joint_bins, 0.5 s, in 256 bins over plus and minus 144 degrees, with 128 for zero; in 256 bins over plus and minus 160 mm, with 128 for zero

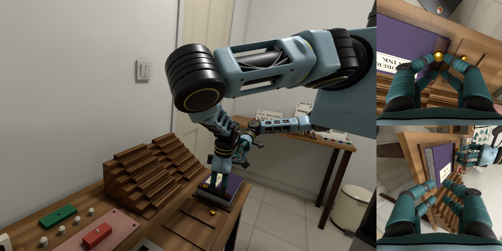R joints 33 24 -59 72 107 -63 -93, 407 32 90, -25 85 -47, -13 45 88, 12, tips 18 -14 131, 19 14 131, -19 14 131, -19 -14 131. L joints 62 72 -109 129 -129 62 -159, 284 256 64, 0 0 -100, -68 73 0, 15, tips 18 14 131, 19 -16 132, -19 -10 130, -19 11 130. Torso joints 812. Base. Camera -101 684 454, 78 -56 -28, -56 -83 8

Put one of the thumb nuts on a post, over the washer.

128 128 128 128 128 128 128 28 128 128 128 128 128 128 128 128 128 128 128 128 124 130 130 130 126 128 169 65 128 136 128 128 120 129 128 122 128 128 133 128 128 128 128 128
